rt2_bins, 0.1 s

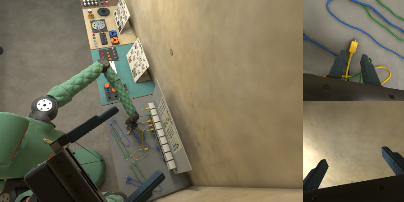R 634 -121 2211, 77 64 0, 59 -72 -36, 110. L 584 301 914, -20 -28 -94, -81 58 0, 31. Base. Camera 636 -172 2463, 9 45 -89, 100 -1 10

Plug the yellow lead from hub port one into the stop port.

0 128 128 128 128 128 128 0 127 126 122 128 128 126 184 128 128 128
